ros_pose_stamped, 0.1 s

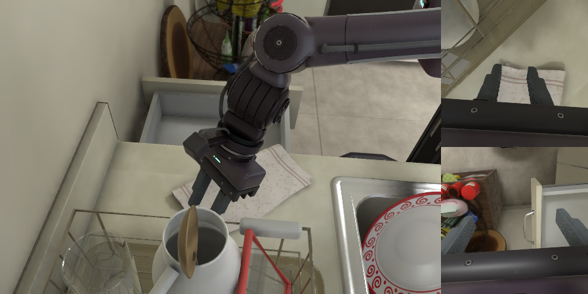R 376 9 1113, 0 0 -100, 0 100 0, 110. L 587 509 966, 34 30 -89, 67 -74 0, 34. Camera 536 825 1490, 5 -65 -76, -100 -9 1
right_pose: {position: {x: 0.3756, y: 0.0089, z: 1.1132}, orientation: {x: 0.000, y: -1.000, z: 0.001, w: 0.001}}
right_gripper: {position: 0.1100}
left_pose: {position: {x: 0.5873, y: 0.5095, z: 0.9659}, orientation: {x: -0.908, y: -0.347, z: -0.217, w: 0.084}}
left_gripper: {position: 0.0340}

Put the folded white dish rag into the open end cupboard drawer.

right_pose: {position: {x: 0.3757, y: 0.0093, z: 1.1131}, orientation: {x: 0.000, y: -1.000, z: 0.001, w: 0.001}}
left_pose: {position: {x: 0.5810, y: 0.5044, z: 0.9675}, orientation: {x: -0.898, y: -0.376, z: -0.211, w: 0.085}}
